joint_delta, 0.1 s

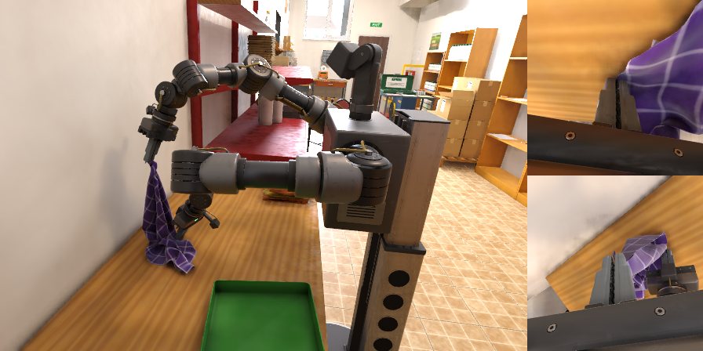R joints 122 -10 -122 56 -57 31 11, 677 40 1097, 35 16 -92, -38 -88 -30, 2. L joints 91 8 -112 92 -55 -26 150, 599 23 817, 46 -17 -87, 34 94 0, 2. Torso joints 682. Base. Camera 224 930 1414, 10 -93 -36, -99 -12 4

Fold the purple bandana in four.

R498500501499503500499498 L499503499501500502498503 B500500500
